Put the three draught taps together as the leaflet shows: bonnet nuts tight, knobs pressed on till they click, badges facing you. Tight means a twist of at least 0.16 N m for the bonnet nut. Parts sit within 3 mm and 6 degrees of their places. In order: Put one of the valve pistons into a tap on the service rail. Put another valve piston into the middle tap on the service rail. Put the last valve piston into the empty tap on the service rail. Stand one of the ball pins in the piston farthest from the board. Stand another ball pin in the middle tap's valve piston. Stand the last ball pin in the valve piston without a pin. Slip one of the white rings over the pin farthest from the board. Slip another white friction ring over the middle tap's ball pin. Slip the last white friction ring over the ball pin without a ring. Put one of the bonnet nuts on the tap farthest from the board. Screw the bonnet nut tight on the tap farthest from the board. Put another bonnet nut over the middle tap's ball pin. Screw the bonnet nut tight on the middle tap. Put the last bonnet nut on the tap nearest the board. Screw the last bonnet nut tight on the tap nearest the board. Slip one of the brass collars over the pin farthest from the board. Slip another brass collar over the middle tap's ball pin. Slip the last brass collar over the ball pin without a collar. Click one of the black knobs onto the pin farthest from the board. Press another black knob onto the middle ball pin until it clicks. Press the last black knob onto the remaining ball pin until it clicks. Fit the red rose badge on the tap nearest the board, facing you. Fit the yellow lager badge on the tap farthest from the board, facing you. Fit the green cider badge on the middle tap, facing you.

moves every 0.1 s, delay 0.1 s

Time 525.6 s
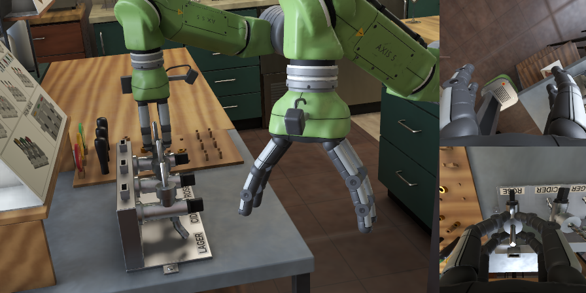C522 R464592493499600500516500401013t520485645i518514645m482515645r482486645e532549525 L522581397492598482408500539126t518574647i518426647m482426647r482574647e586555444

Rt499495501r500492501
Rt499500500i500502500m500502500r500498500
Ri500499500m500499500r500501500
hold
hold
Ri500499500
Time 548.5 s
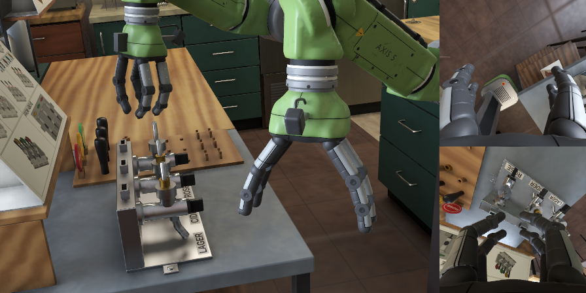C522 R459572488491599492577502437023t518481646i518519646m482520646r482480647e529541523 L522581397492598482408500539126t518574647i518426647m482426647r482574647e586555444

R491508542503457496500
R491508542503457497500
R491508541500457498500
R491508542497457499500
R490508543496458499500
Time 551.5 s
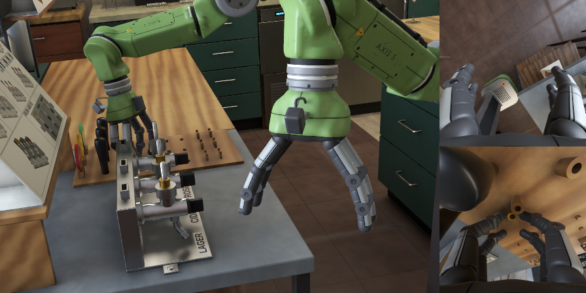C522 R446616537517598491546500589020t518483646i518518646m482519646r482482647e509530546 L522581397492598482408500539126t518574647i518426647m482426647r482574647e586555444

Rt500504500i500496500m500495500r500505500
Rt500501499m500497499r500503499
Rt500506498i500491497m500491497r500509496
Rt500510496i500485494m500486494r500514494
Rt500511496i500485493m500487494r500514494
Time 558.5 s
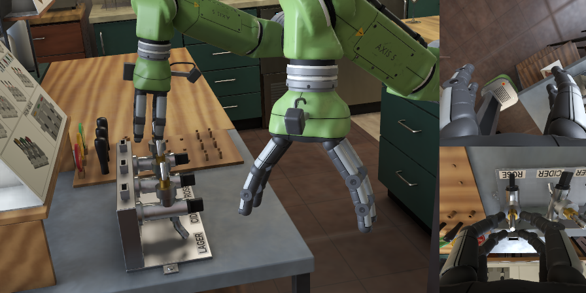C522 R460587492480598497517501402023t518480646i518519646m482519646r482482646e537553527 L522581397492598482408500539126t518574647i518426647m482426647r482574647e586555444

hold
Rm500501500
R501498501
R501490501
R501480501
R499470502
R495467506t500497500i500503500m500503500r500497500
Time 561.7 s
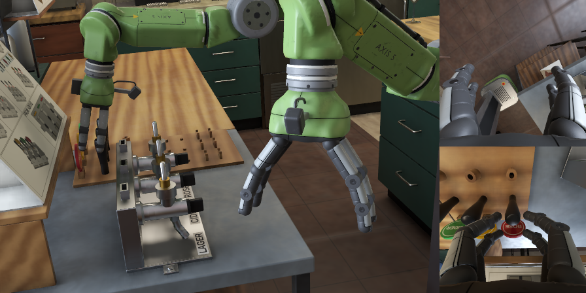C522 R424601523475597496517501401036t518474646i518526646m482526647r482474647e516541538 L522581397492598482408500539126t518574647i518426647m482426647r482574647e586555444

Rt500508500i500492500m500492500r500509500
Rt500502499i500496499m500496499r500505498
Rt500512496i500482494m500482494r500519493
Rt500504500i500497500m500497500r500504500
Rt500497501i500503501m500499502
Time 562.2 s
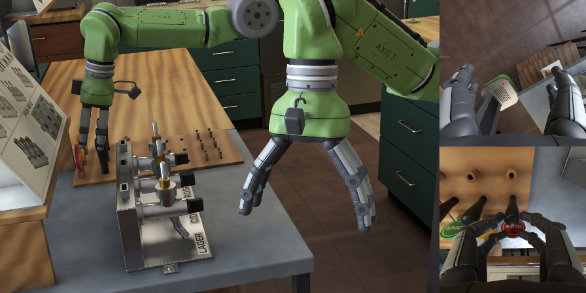C522 R424601523475597496517501401023t518480645i518519645m482513644r482488643e516541538 L522581397492598482408500539126t518574647i518426647m482426647r482574647e586555444

Rt500505498i500490497m500496499r500503499
Rt500518492i500472487m500477488r500522488
Rt500529486i500460477m500464477r500535478
Rt500529485m500472481
Rt500530485i500461477m500473483r500527483
Rt500524489i500467483m500479488r500520489
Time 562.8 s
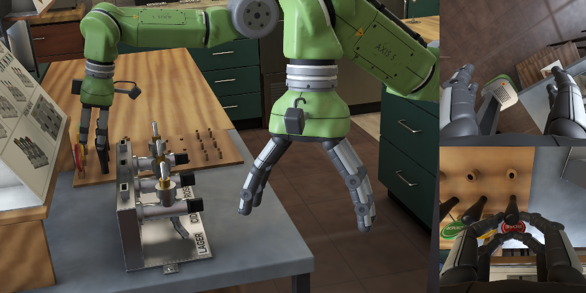C522 R424601523475597496517501401020t518481645i518517645m482505641r482495641e516541538 L522581397492598482408500539126t518574647i518426647m482426647r482574647e586555444

Rt500518493i500475490m500487494r500512495
Rt500513495i500481493m500493497r500507497
Rm500492497r500507497
R501498500
R501490500
R502479500
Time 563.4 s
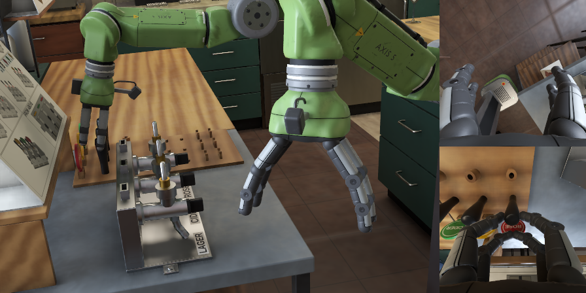C522 R424600523475597496517501401021t518481646i518518646m482506642r482494642e516540538 L522581397492598482408500539126t518574647i518426647m482426647r482574647e586555444

R503466498
R505457494t500515495i500478491m500489495r500510495
R509455486t500518493i500474488m500485492r500514493
R513457478t500522491i500470485m500482489r500518490
R517464470t500525488i500466482m500478486r500522487
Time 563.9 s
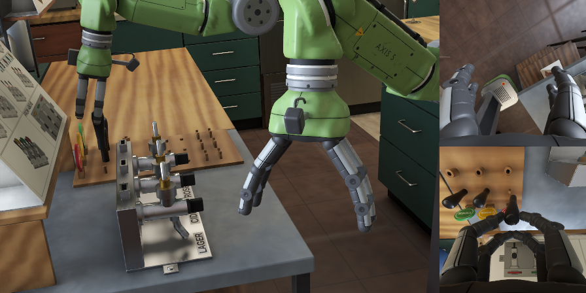C522 R427580518474597496517500401021t518481646i518518646m482505642r482495642e517538535 L522581397492598482408500539126t518574647i518426647m482426647r482574647e586555444

R521472462t500527487i500463479m500475484r500525484
R523479458t500529484i500459475m500472481r500528481
R524484457
R525486456t500529485
R525486456500499499500t501526487i500462478m500475484r500524484
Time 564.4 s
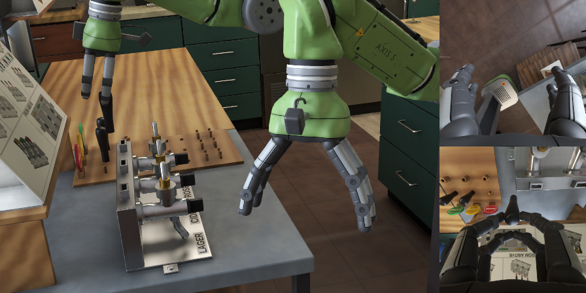C522 R438568497474597496517501401020t518482645i518518646m482505642r482496642e522537524 L522581397492598482408500539126t518574647i518426647m482426647r482574647e586555444

R525486457t501523489i500466481m500478487r500521487
R524486457t500518492i500472487m500484492r500515492
R524486457t500512496i500480492m500492497r500507497
R524485457
R524486458t500513495
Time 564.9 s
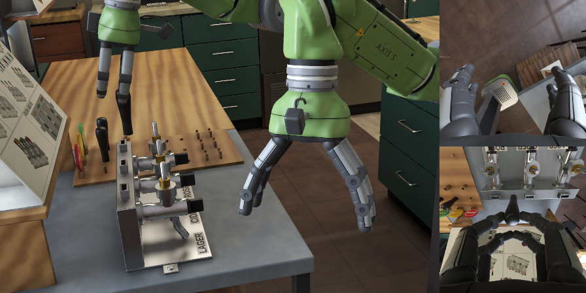C522 R452560473475597496517501402021t519481646i518518646m482506643r482495642e526533511 L522581397492598482408500539126t518574647i518426647m482426647r482574647e586555444

R525486458
R524485458
R524488459
R521497464
R517506471
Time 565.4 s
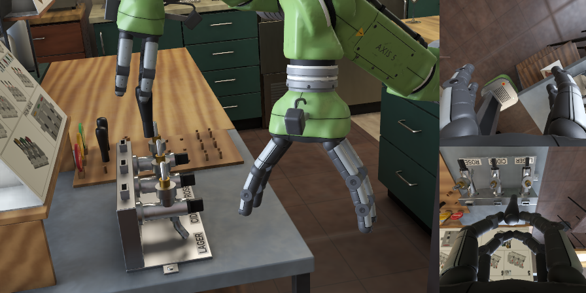C522 R465554449475597497517501402021t519481646i518518646m482506643r482495642e531527498 L522581397492598482408500539126t518574647i518426647m482426647r482574647e586555444

R510512484t500516494i500479491m500489494r500510495
R505513496t500515494i500480492m500491495r500509496
R502508502499500500500i500481492r500508496
Rt500514495
hold
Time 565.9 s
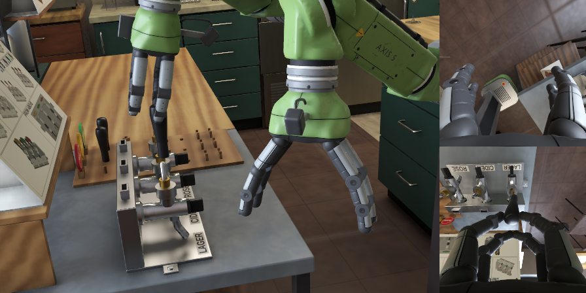C522 R469559443475597496517501402021t519481646i518518646m482506643r482494642e533529497 L522581397492598482408500539126t518574647i518426647m482426647r482574647e586555444

R501499501
R501500501
R500501501503500501500
R500503502505500501500
R500504501504500501500
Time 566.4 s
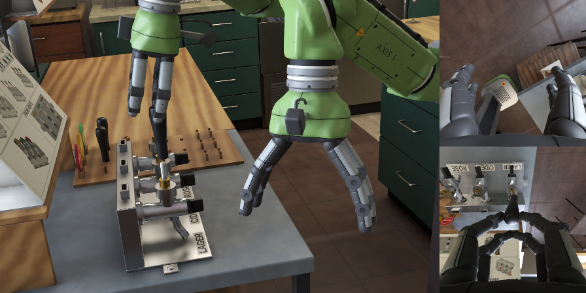C522 R468560443475597499517504402021t519481646i518518646m482506643r482494642e533528496 L522581397492598482408500539126t518574647i518426647m482426647r482574647e586555444

R501506501503500501500
R501507501
R501507501
R501503502
R501500502
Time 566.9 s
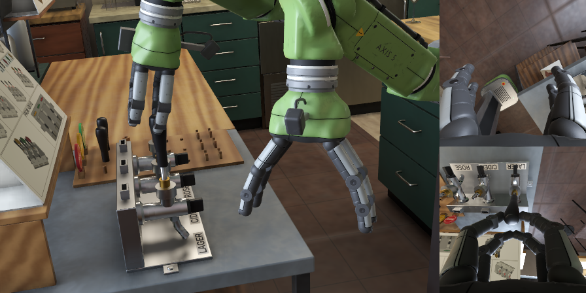C522 R468564442474596503517507402021t519481646i518518646m482506643r482494642e534529495 L522581397492598482408500539126t518574647i518426647m482426647r482574647e586555444

hold
hold
R501505501
R501511501
R501512501
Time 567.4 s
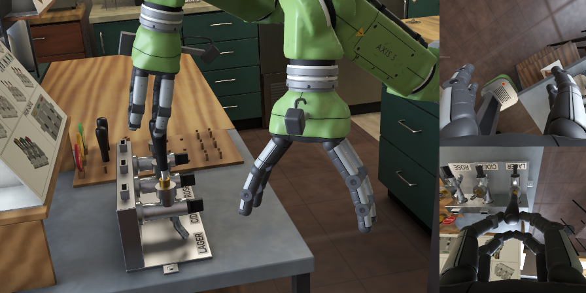C522 R468567442474596503517507402021t519481646i518518646m482506643r482494642e534530496 L522581397492598482408500539126t518574647i518426647m482426647r482574647e586555444

R501509502
R501505502
Rt500516494i500479492m500489495r500510495
Rt500519492i500475489m500485492r500514492
Rt500522489i500471486m500482489r500518489
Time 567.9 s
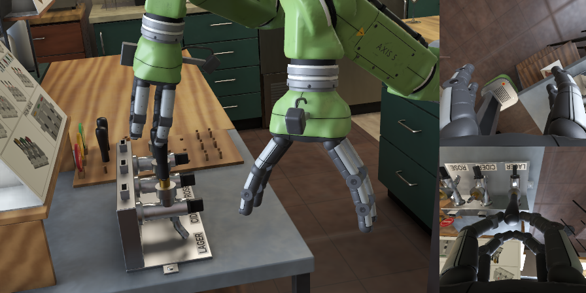C522 R468569443474596502517507402021t518481646i518517645m482506642r482495642e534531496 L522581397492598482408500539126t518574647i518426647m482426647r482574647e586555444

R500499501t500525488i500467483m500478486r500521487
R501499501
Rm500479487
hold
Rt500521491i500471487m500482490r500518490
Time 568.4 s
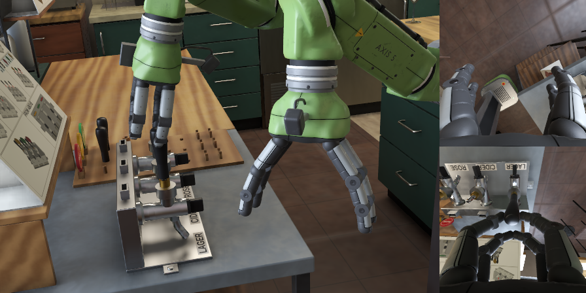C522 R468569442474596502517507402020t518482646i518518645m482505642r482495642e534531496 L522581397492598482408500539126t518574647i518426647m482426647r482574647e586555444

Rt500509497i500487496m500492496r500508496
Rt500499500i500499500m500500501r500500501
Rt500499500i500501500m500501500r500499500
Rt500499500i500502500m500501500r500499500
Rt500499499m500501499r500498499
Rt500496500i500504500m500505500r500495500
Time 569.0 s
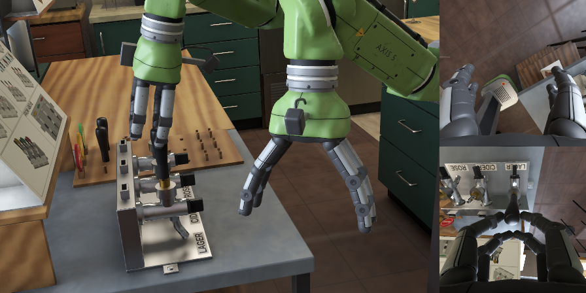C522 R468569442474596502517507402026t518479646i518520646m482508643r482493642e534531496 L522581397492598482408500539126t518574647i518426647m482426647r482574647e586555444

Rt500493500i500506500m500513502r500486502
Rt500495500i500505500m500515503r500485503
Rt500499500m500512503r500488503
Rt500501501m500507502r500493502
Rm500504501
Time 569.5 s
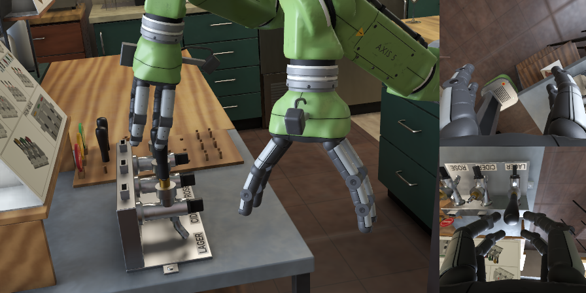C522 R468569442474596502517507402036t518474646i518526646m482524646r482476646e534531496 L522581397492598482408500539126t518574647i518426647m482426647r482574647e586555444

Rr500498501
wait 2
R501490502
R501481503
R498474508
R495473516
